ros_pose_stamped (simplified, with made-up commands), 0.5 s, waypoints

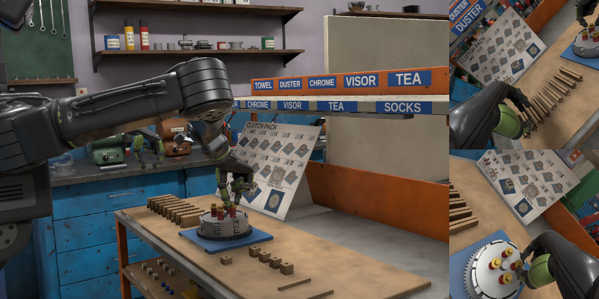R 536 -66 109, 0 -1 -100, 94 35 0, 7, tips 15 31 124, 15 63 125, 7 43 72, -10 41 63, -22 40 57. L 448 283 172, -2 -1 -100, -97 25 2, 21, tips 15 -29 125, 24 -65 126, 6 -64 125, -10 -41 66, -21 -39 59. Base. Camera -30 -1052 398, 48 87 -14, 87 -49 -5
right_pose: {position: {x: 0.5358, y: -0.0660, z: 0.1095}, orientation: {x: 0.571, y: 0.821, z: -0.003, w: 0.004}}
right_gripper: {position: 0.0074}
right_thumb: {thumb_x: 0.0147, thumb_y: 0.0307, thumb_z: 0.1239}
right_index: {index_x: 0.0154, index_y: 0.0631, index_z: 0.1254}
right_middle: {middle_x: 0.0067, middle_y: 0.0432, middle_z: 0.0717}
right_ring: {ring_x: -0.0104, ring_y: 0.0411, ring_z: 0.0625}
right_little: {little_x: -0.0221, little_y: 0.0396, little_z: 0.0568}
left_pose: {position: {x: 0.4478, y: 0.2830, z: 0.1717}, orientation: {x: 0.612, y: -0.791, z: -0.002, w: 0.011}}
left_gripper: {position: 0.0209}
left_thumb: {thumb_x: 0.0147, thumb_y: -0.0289, thumb_z: 0.1245}
left_index: {index_x: 0.0240, index_y: -0.0651, index_z: 0.1257}
left_middle: {middle_x: 0.0064, middle_y: -0.0645, middle_z: 0.1253}
left_ring: {ring_x: -0.0096, ring_y: -0.0406, ring_z: 0.0660}
left_little: {little_x: -0.0210, little_y: -0.0394, little_z: 0.0591}
base: {forward: 0.0000, left: 0.0000, turn_left: 0.000}

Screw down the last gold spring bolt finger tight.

right_pose: {position: {x: 0.5375, y: -0.0647, z: 0.1094}, orientation: {x: 0.270, y: 0.963, z: -0.002, w: 0.000}}
right_gripper: {position: 0.0076}
right_thumb: {thumb_x: 0.0140, thumb_y: 0.0306, thumb_z: 0.1239}
right_index: {index_x: 0.0153, index_y: 0.0623, index_z: 0.1253}
right_middle: {middle_x: 0.0057, middle_y: 0.0432, middle_z: 0.0742}
right_ring: {ring_x: -0.0104, ring_y: 0.0411, ring_z: 0.0643}
right_little: {little_x: -0.0212, little_y: 0.0396, little_z: 0.0586}
left_pose: {position: {x: 0.4479, y: 0.2832, z: 0.1716}, orientation: {x: 0.612, y: -0.791, z: -0.002, w: 0.011}}
left_thumb: {thumb_x: 0.0148, thumb_y: -0.0287, thumb_z: 0.1245}
left_index: {index_x: 0.0240, index_y: -0.0644, index_z: 0.1256}
left_middle: {middle_x: 0.0064, middle_y: -0.0644, middle_z: 0.1249}
left_little: {little_x: -0.0208, little_y: -0.0393, little_z: 0.0592}
base: {forward: -0.0001, left: 0.0000, turn_left: 0.000}
